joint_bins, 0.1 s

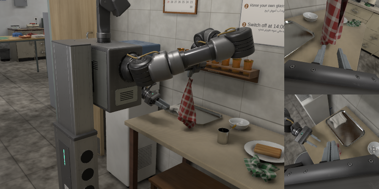R joints 116 44 -102 125 -47 1 110, 512 -123 333, 34 56 -76, 90 -43 9, 1. L joints 50 37 -83 121 -12 -26 60, 454 -15 128, 37 -84 -39, -92 -40 1, 34. Torso joints 703. Base. Camera -636 -1086 689, 61 73 -31, 77 -64 2

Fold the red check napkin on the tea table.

129 124 128 128 124 123 139 0 126 127 128 131 130 119 128 79 128 128 128 128
